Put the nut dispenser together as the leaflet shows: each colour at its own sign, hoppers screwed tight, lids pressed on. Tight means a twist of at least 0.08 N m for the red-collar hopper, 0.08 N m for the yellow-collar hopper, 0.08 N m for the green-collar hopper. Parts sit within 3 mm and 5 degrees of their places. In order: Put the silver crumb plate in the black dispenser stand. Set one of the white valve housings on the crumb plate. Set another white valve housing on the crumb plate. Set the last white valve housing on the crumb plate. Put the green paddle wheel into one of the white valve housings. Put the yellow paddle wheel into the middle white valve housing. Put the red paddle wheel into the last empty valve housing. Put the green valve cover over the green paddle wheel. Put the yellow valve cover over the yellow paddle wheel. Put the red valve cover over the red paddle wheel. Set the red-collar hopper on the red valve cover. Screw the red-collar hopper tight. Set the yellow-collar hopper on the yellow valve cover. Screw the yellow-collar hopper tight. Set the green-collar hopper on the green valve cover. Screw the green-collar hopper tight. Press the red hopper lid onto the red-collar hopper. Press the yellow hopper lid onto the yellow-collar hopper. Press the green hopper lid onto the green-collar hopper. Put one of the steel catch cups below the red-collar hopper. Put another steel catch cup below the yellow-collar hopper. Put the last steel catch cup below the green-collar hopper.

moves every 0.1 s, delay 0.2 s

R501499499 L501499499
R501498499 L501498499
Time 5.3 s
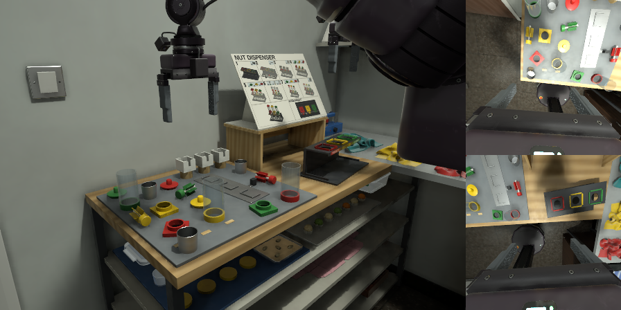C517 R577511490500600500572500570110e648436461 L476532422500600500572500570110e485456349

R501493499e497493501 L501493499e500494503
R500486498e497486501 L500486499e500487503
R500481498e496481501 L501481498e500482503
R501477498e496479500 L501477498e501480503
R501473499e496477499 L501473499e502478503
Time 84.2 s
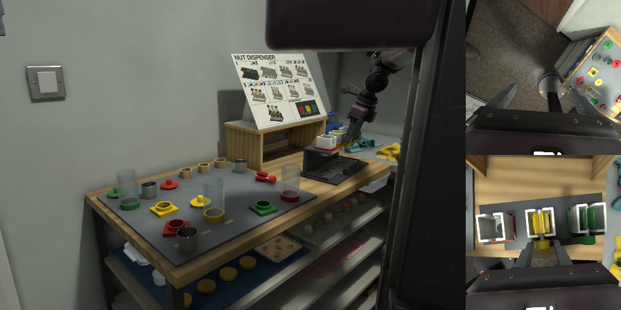C517 R600570527478596519566500575041e613489442 L408492360500600500533500595110e450416300

R461486482500499500500
R449493479
R444498476500499501500
R444501476
R446507475500499500500
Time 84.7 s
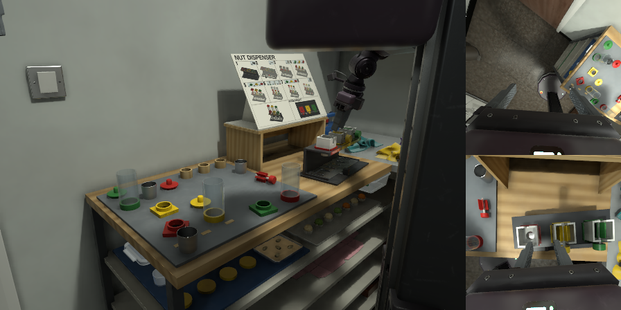C517 R583560520478596519565500576046e613491435 L408492360500600500532500595110e450416300

R449515475500498500500
R452525476
R455532477500499501500
R457535477500499501500
R459534478
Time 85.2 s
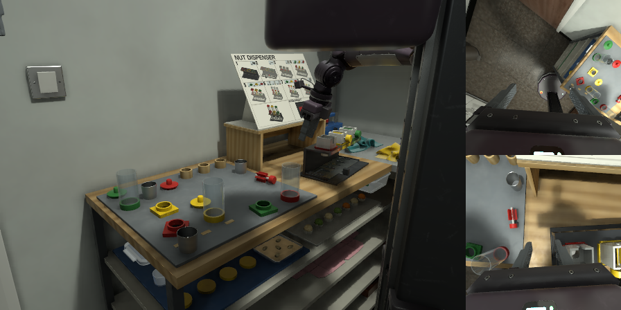C517 R554567506478596519563499577045e608499430 L408492360500600500532500595110e450416300

R464529481500499500500
R470523486
R479517491
R488511495
R496505497
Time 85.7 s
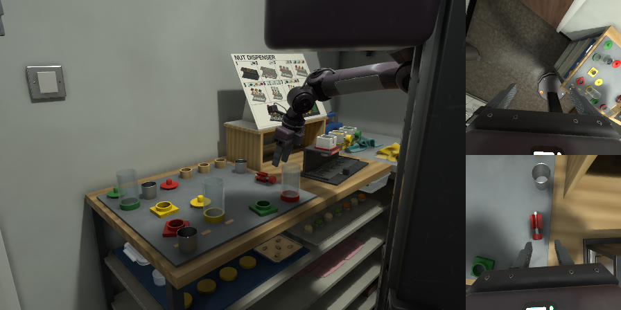C517 R532584496477596518562500578045e600508427 L408492360500600500532500595110e450416299

hold
hold
hold
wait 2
R500500500
hold
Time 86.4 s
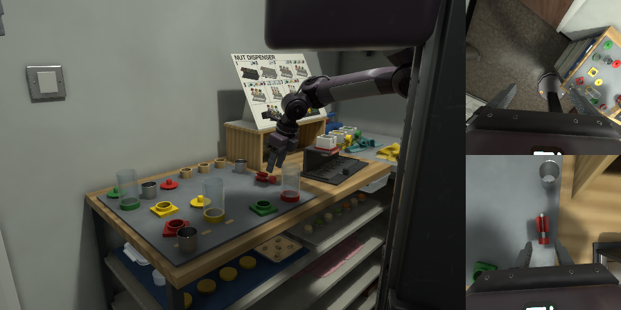C517 R529587495477596518562500578045e598510427 L408492360500600500532500595110e450416299

hold
R501499500
hold
R501501499
R500509499
R500518499500501500500
R500522500
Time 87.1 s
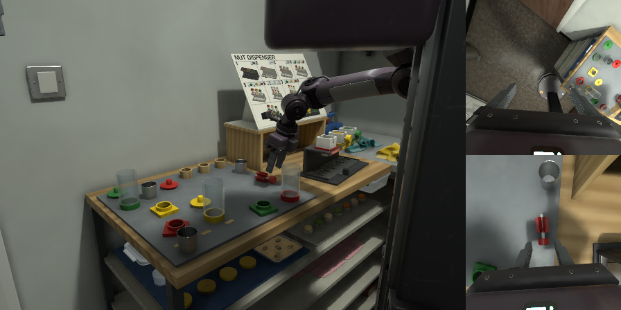C517 R529588495477596518562500578045e598510427 L408492360500600500533500595110e450416299

R500521500
R501515500
R501510499
hold
hold
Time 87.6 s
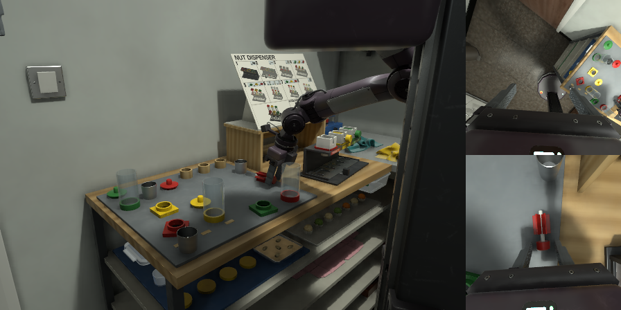C517 R529599495477596518563500578045e596511428 L408492360500600500532500595110e450416299

hold
R501500500500500500470
hold
hold
R501499499
hold
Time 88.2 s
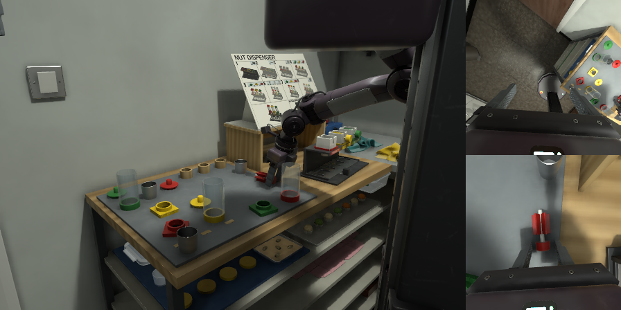C517 R529600495477596518563500578045e596512428 L408492360500600500532500595110e450416299

hold
hold
hold
R503487500
R508474501
R521466505500501500500
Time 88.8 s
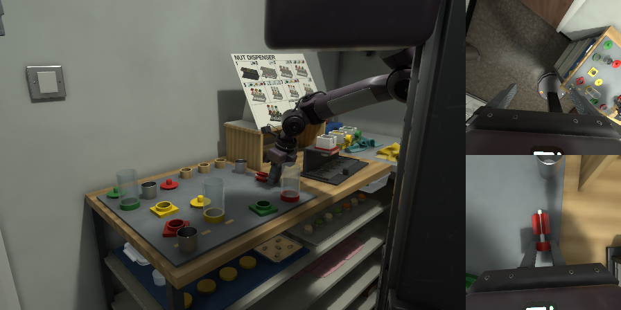C517 R529599495477596518563500578026e596511428 L408492360500600500532500595110e450416299

R535463509
R544461511
R548460512
R549460512500501500500
R549460512
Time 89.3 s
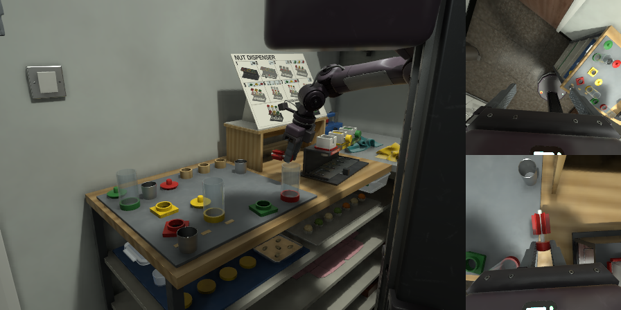C517 R545580500477596519563500577026e603505426 L408492360500600500533500595110e450416299

R549461511500501500500
R548465511
R546479510500501500500
R542494508
R532503505
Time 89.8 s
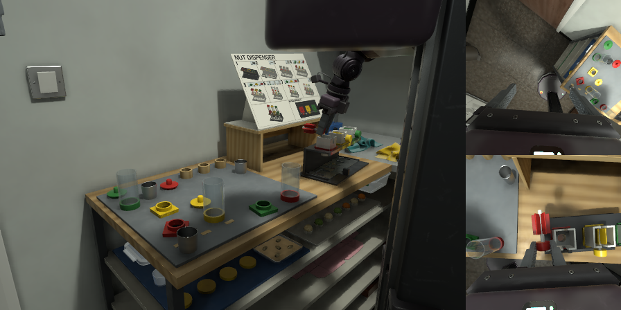C517 R571559507478596519565500576026e613492426 L408492360500600500532500595110e450416300

R521507503
R512507502500501500500
R507505500
R504502499
hold
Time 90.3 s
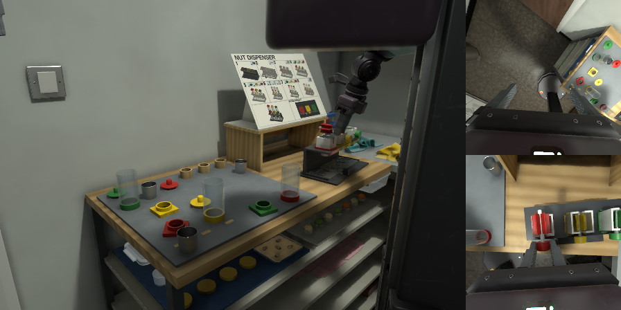C517 R584562510477596519566500576026e615489425 L408492360500600500532500595110e450416300

hold
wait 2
R501500499
R501502498
R501503498
R501504498
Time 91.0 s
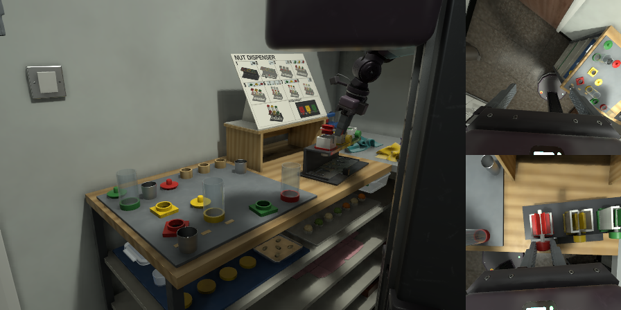C517 R585563510478596519566500576026e615489425 L408492360500600500532500595110e450416300

R501505498
R501505498
R501505498
R501505498
R502508498
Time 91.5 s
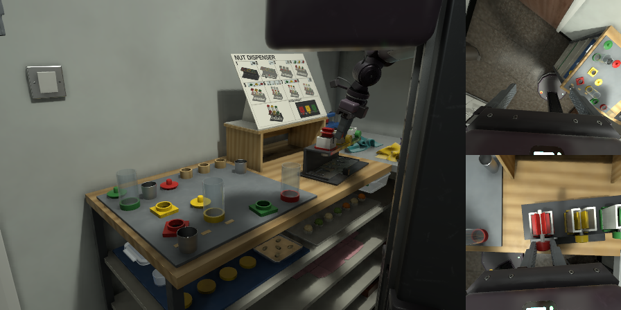C517 R585565510477595519565500576026e615490425 L408492360500600500532500595110e450416300

R501509499
R501510499
R500509500
R501505500
R501503498
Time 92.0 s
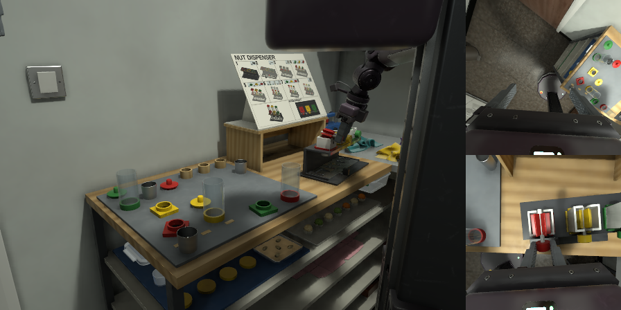C517 R585569510478596519566500576026e614491425 L408492360500600500532500595110e450416300

R500503498
R501504498
R501504499
R501505499
R501505499
